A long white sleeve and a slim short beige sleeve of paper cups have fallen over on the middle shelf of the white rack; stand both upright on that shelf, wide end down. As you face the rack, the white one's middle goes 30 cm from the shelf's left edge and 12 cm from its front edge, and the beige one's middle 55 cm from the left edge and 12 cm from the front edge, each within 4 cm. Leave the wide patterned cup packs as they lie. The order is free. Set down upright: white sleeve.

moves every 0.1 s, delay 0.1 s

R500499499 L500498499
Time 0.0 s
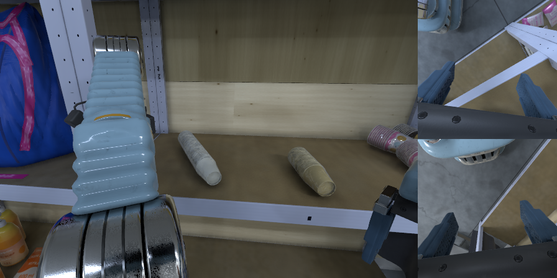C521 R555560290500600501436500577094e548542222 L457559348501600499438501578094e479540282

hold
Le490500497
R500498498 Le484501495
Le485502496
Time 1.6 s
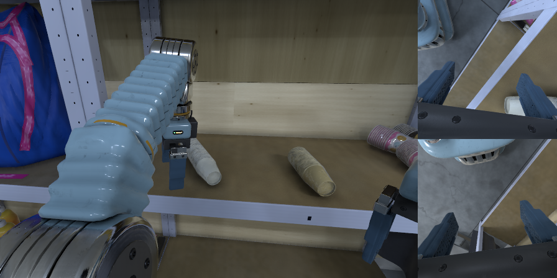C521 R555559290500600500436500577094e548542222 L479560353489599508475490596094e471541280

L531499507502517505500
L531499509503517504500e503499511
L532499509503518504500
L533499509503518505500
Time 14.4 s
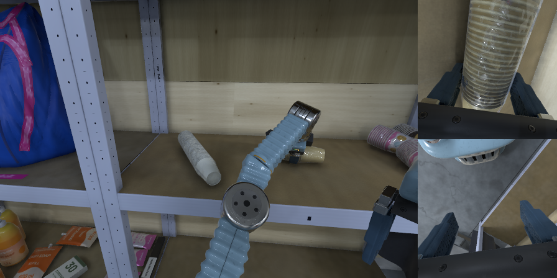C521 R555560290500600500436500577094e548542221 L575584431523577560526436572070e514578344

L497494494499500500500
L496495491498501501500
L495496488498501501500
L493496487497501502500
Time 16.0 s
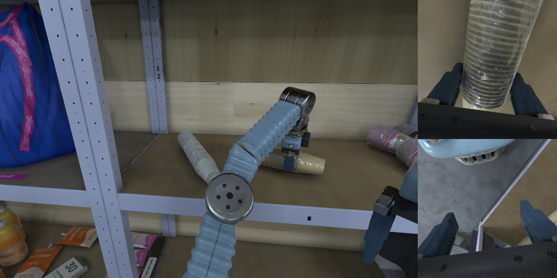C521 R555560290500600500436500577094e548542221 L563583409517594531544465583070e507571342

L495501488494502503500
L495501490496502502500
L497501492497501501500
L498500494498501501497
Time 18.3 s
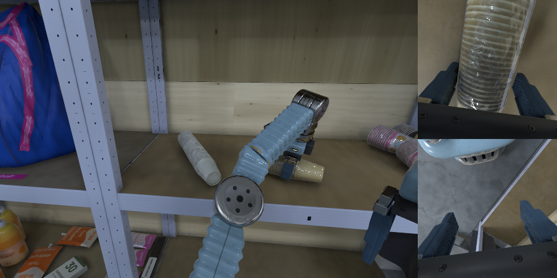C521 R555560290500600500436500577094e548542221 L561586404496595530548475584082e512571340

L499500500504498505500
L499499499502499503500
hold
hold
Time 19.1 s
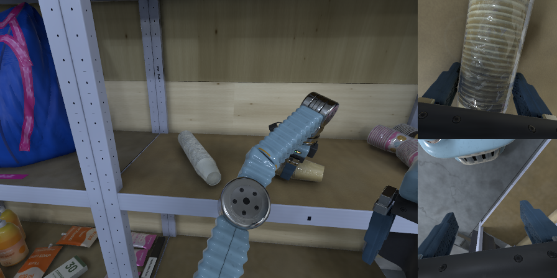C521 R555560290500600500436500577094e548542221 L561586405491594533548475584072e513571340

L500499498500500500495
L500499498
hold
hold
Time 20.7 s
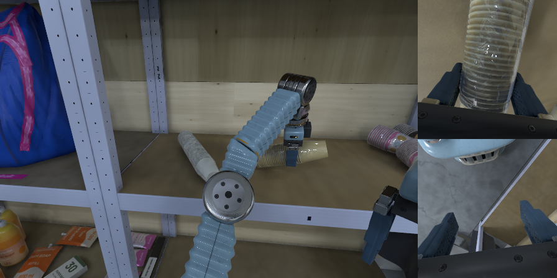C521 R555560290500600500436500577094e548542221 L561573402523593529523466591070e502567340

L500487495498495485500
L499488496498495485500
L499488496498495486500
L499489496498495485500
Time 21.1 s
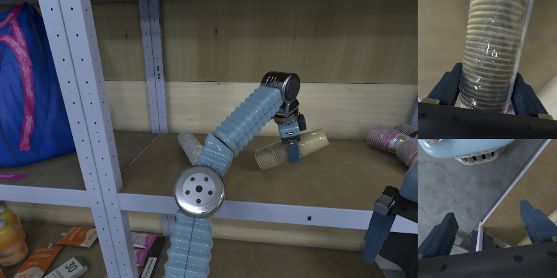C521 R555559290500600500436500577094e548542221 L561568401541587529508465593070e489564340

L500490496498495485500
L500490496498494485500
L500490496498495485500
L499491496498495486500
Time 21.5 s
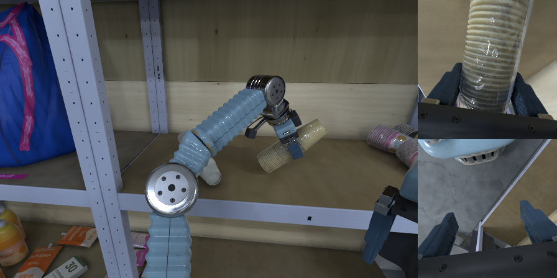C521 R555559290500600500436500577094e548542221 L561565400555578530494468594070e479562338

L499492496498495486500
L499492496498495485500e474497490
L499493496498495485500
L499495496498495486500
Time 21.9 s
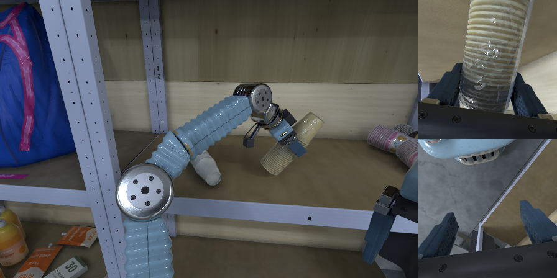C521 R555559290500600500436500577094e548542221 L561563398569565533480474594070e467559333

L499495496498495486500
L499496497498494485500
L498497497498494485500
L498498496499495485500
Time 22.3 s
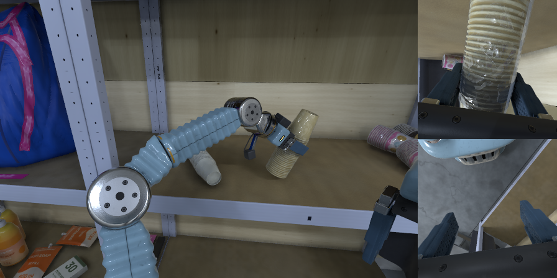C521 R555559290500600500436500577094e548542221 L560562397579547539465484592070e455558327

L499500496498495486500
L499501497498495486500
L499502497499496487500
L498503497499497489500
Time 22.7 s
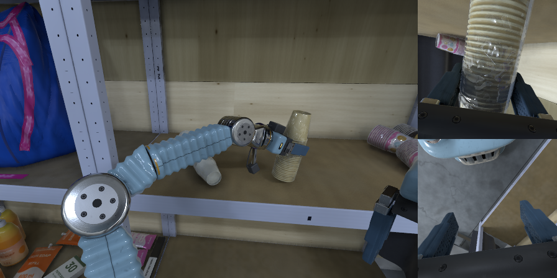C521 R555559290500600500436500577094e548542222 L560563396584532543456494590070e450559324

L499503497499497493500
L500503498499498496500
hold
hold
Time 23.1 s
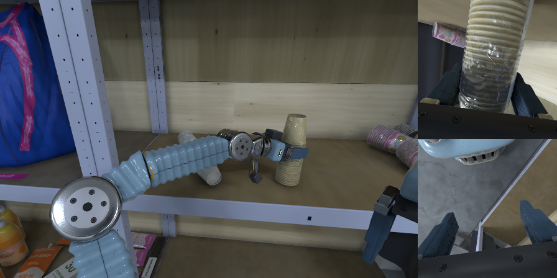C521 R555559290500600500436500577094e548542221 L560565396585525546453500588070e446560322

hold
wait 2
L500499499
L500501499
L500501498
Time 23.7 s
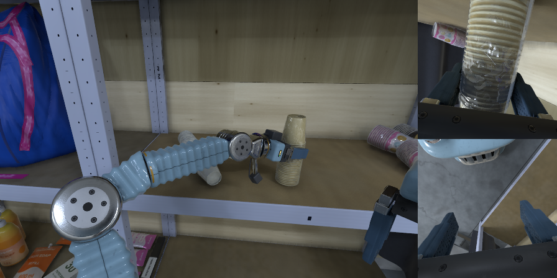C521 R555559290500600500436500577094e548542221 L560566396585525546453500588070e446560323

L500500498
L500500498
L500501499
hold
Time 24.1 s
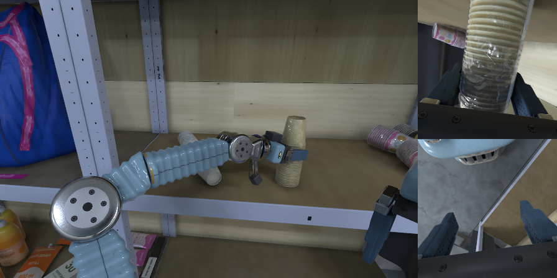C521 R555559290500600500436500577094e548542222 L560566396585524546453499588070e446560323

L500498499500500500500
hold
hold
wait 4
L500499498500500500524
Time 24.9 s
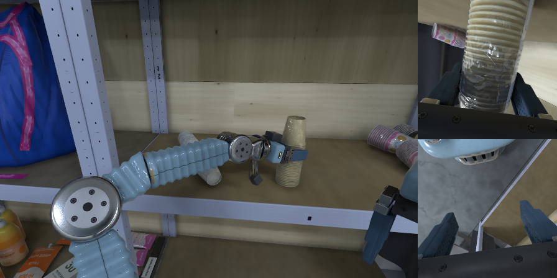C521 R555559290500600500436500577094e548542222 L560566396585524546453499588070e446560323

hold
hold
hold
L499498499
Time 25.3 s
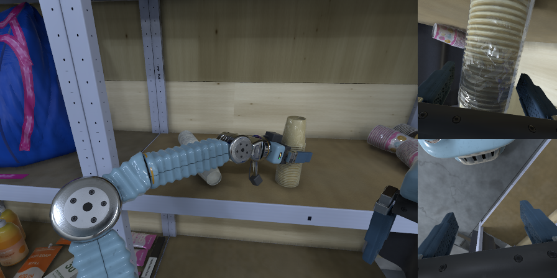C521 R555559290500600500436500577094e548542222 L560567396585524546453500588094e446560322

L497498498
L495497496
L492495494
L489494493
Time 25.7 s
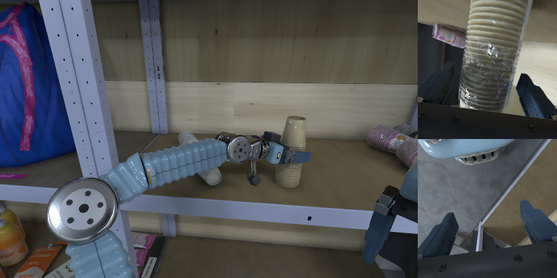C521 R555559290500600500436500577094e548542222 L558566395585524546453500588094e444560321

L486494492
L484494490
L483493488e482510497
L483492489e482513500
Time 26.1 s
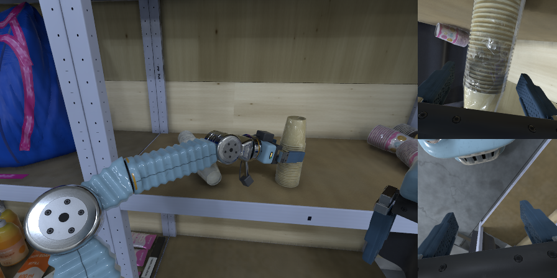C521 R555559290500600500436500577094e548542222 L552564392585524546453500588094e440562319

L485493491e485511499
L488494493e489508499
L494496495
hold
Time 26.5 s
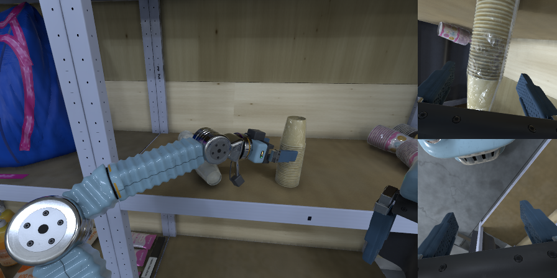C521 R556559290500600500436500577094e548542222 L546562388585524546453500588094e433566318

hold
L500498499
hold
L499498498501501501500
L498498498501502502500e497507507
L496496498502503504500e497511512
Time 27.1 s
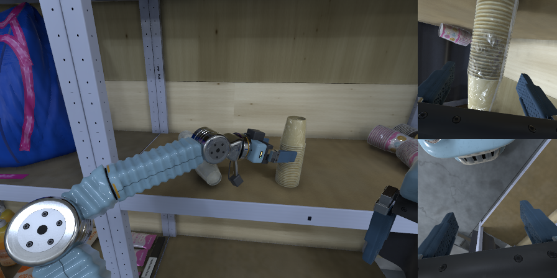C521 R555559290500600500436500577094e548542222 L546562388586525545454498589094e432568319

L494496499503504506500e498512514
L493496498504506508500e499511514
L490495498505507511500e502510514
L489495499506508513500e504507513
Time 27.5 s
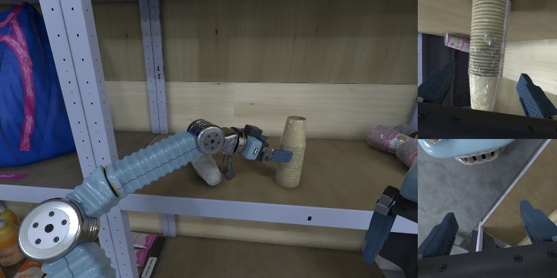C521 R556560290500600500436500577094e548542221 L543561388586532540461489592094e431572324

L488495499506509513500
L487496500506509513500
L486496501506509514500
L485496502506509514500
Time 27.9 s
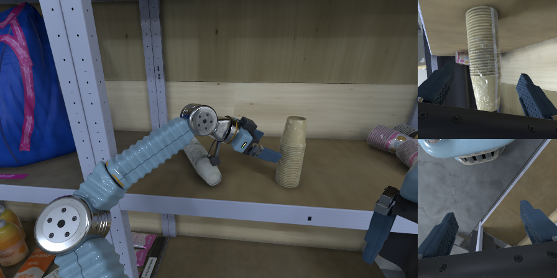C521 R556560290500600500436500577094e548542221 L537560389582548531480473594094e435574330

L485497503506508514500e512491502
L484498504506508514500e514489500
L483498505506509514500
L483499506506509514500
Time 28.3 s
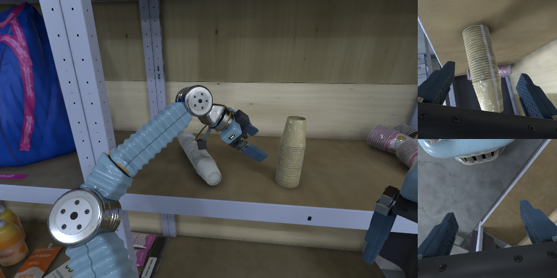C521 R556559290500600500436500577094e548542222 L529559391574562525500462593094e440570331

L482499506506508514500
L482500506506508514500
L482501507506508514500
L482501508506508515500
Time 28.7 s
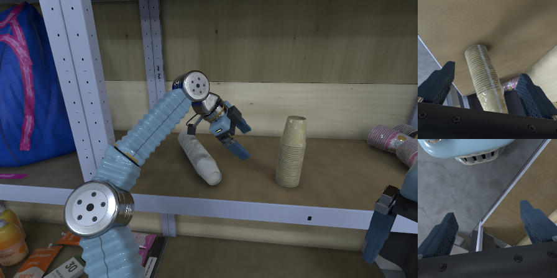C521 R556559290500600500436500577094e548542221 L521560394563575522521456587094e447567333

L481500509505508515500
L482501509505509514500
L482502509506508514500
L482502509506508514500
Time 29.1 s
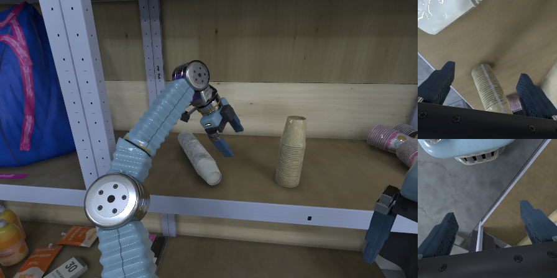C521 R555559290500600500436500577094e548542221 L513561399548585521542456580094e455564334

L483503509505508514500
L483504510505508515500
L483504510505508515500
L483504510505509514500e514496501
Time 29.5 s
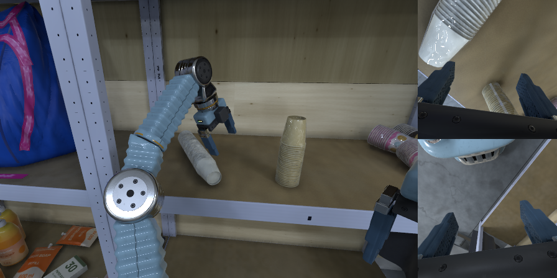C521 R555559290500600500436500577094e548542221 L505563404532592522561462570094e463563337

L483503510505509514500e512496500
L483503511506508514500e511498502
L483504512505508515500e511501502
L484504511505509515500e508499501
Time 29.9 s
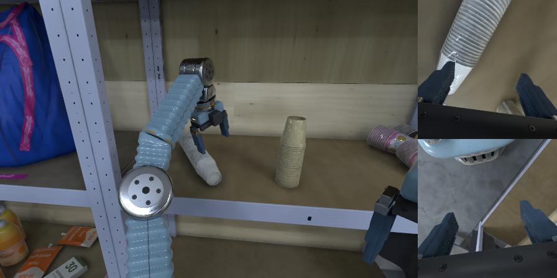C521 R555559290500600500436500577094e548542221 L498566409514596526577473558094e468563337

L485504511505509514500e503499499
L485505511505509514500
L487506511505509514500
L488505510505508513500
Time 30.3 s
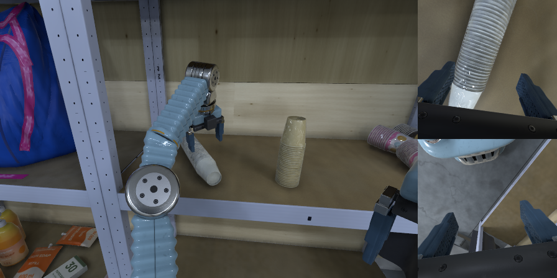C521 R555560290500600500436500577094e548542221 L493568414500595530588485546094e469562337

L489503509504507511500
L491502507503506509500
L493502505503505508500
L496500503502503505500
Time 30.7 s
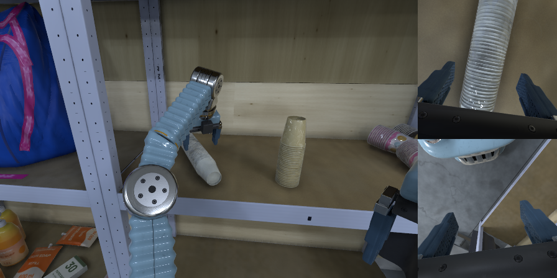C521 R555560290500600500436500577094e548542221 L488571418488593536593498536094e467562336

L498499501501502503500
hold
hold
hold
hold
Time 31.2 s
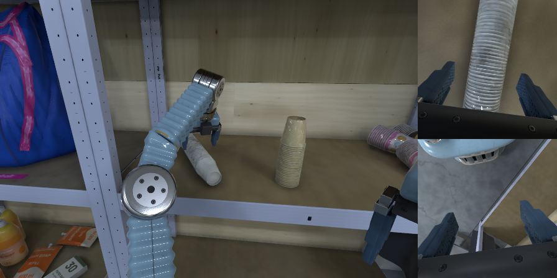C521 R555560290500600500436500577094e548542221 L487571419485591538594502533094e467562336

L500500499
L499502501
L499504503
L499507504
L498510506500499500500
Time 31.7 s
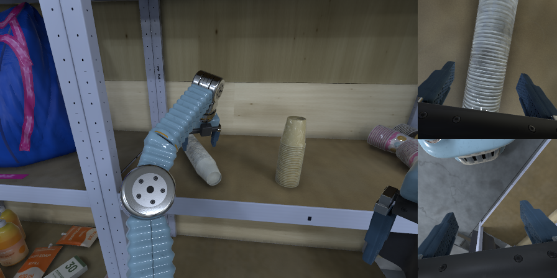C521 R555560290500600500436500577094e548542221 L487573420485591538594502533094e466562336

L497513507
L497515507
L497515507
L498515507e492507504
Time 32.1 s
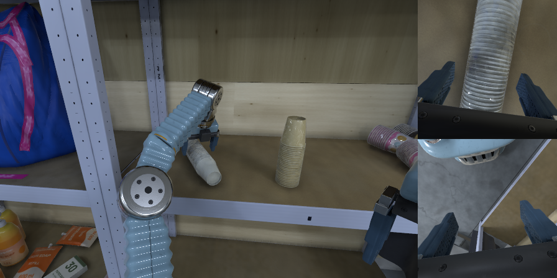C521 R555560290500600500436500577094e548542221 L486579423485591537594502534094e464564337

L498513506e493507503
L497510504e495505502
L498506502e496503502
Le498502501
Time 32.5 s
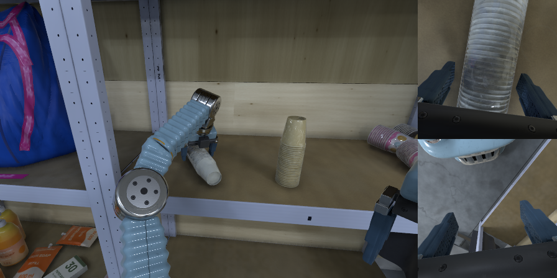C521 R555559290500600500436500577094e548542221 L485586426485591537594502534094e461566339

hold
L500498499501500500494
hold
hold
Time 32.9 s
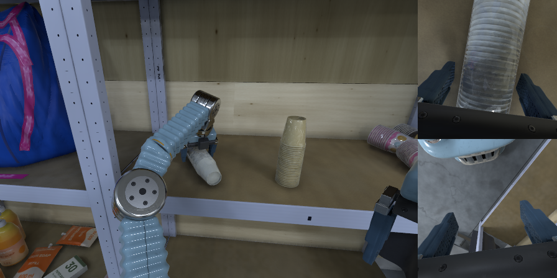C521 R555559290500600500436500577094e548542221 L485587427485591538594501534088e461566338

L500498499500500500494
hold
L500498499500500500494
hold
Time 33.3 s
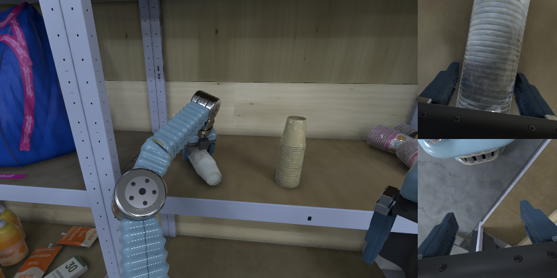C521 R555560290500600500436500577094e548542221 L485587427485591538594501534082e461566339

L500498498500500500494
hold
L500498499500500500494
hold
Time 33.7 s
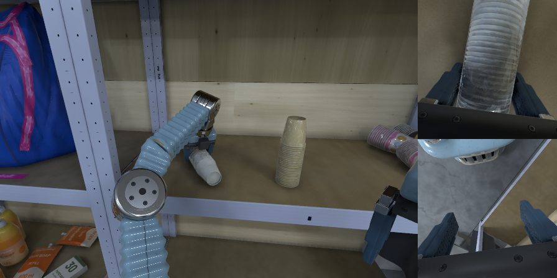C521 R555559290500600500436500577094e548542221 L485587427485591538594502534072e461566339

L499498499500500500494
hold
hold
L500498498
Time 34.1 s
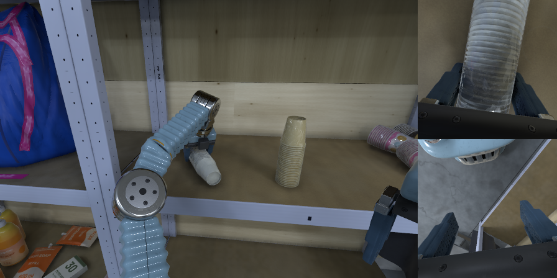C521 R555559290500600500436500577094e548542221 L485587427485591538594502534071e461566339

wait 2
L500495498
L501493497500500499500
L502488496500499498500
L502485495500497497500
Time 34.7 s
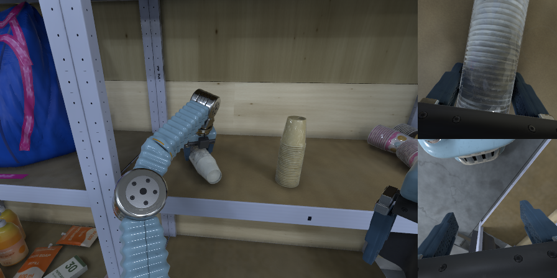C521 R555559290500600500436500577094e548542221 L485585426486592537594501534071e461566339

L503482494500495494500
L503480493500493491500
L503480492500491489500
L503483491500490488500
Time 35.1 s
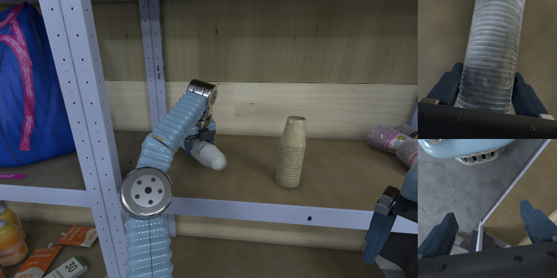C521 R555559290500600500436500577094e548542221 L486578424492593536590491543071e464565339

L503485491500490488500
L503487491500490488500
L504488491499490487500
L504487490499490487500
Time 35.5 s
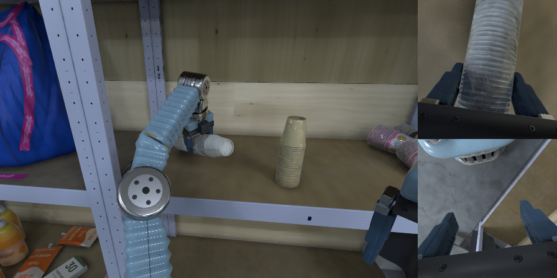C521 R555559290500600500436500577094e548542221 L488572420506593535577473558071e463563337

L504485490499491487500
L503485491499491487500
L503485492499491487500
L504485492499491487500
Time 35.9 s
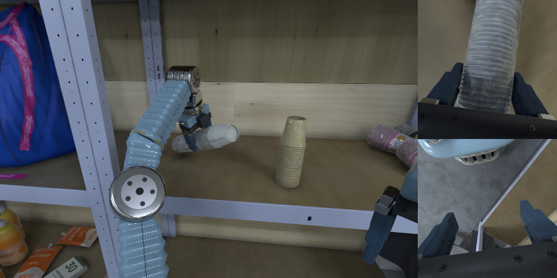C521 R555559290500600500436500577094e548542221 L490567417520591536561460569071e461562334

L504485492499491487500
L504485492499491487500e492499495
L504484492498491487500
L503484493498491487500
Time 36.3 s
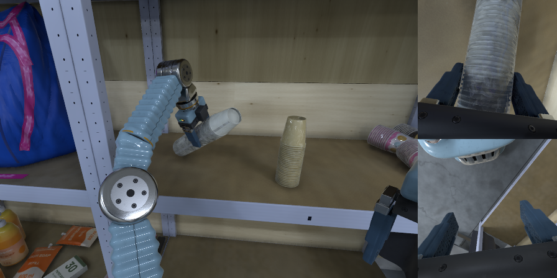C521 R556559290500600500436500577094e548542221 L491561414531588537544452576071e459561332

L503484493498491487500
L503484492498491487500
L503484492498490487500
L503485492498491487500
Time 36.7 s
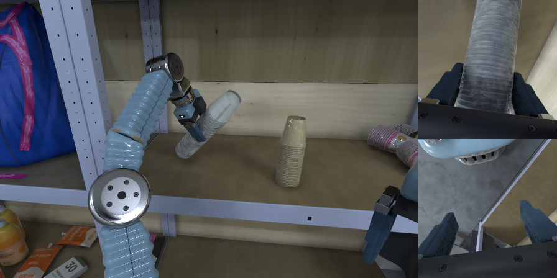C521 R556559290500600500436500577094e548542221 L493555411544581540519448583071e455559327

L503485493498491487500
L503485493497491487500
L503486493497491487500
L503487493497491487500
